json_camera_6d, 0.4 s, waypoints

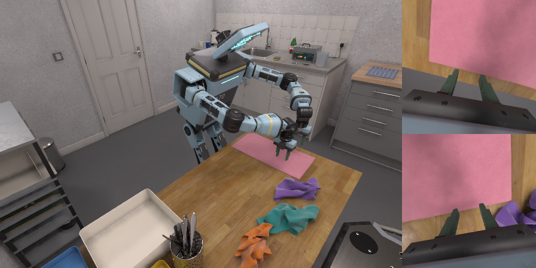R 473 129 1274, 4 84 54, 71 36 -60, 47. L 611 49 1385, 4 84 54, -75 -33 57, 47. Base. Camera 1651, -4 -84 -54
{"right": {"position": [0.473, 0.129, 1.274], "rotation": [0.698, -0.411, 0.586, 0.715, 0.356, -0.602], "gripper": 0.047}, "left": {"position": [0.611, 0.049, 1.385], "rotation": [-0.655, 0.433, -0.619, -0.755, -0.330, 0.567], "gripper": 0.047}, "base": [0.000, 0.000, 0.000]}

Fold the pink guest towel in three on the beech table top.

{"right": {"position": [0.477, 0.131, 1.271], "rotation": [0.699, -0.409, 0.587, 0.714, 0.351, -0.606], "gripper": 0.048}, "left": {"position": [0.614, 0.051, 1.382], "rotation": [-0.701, 0.417, -0.578, -0.711, -0.351, 0.610], "gripper": 0.051}, "base": [0.000, 0.000, 0.000]}
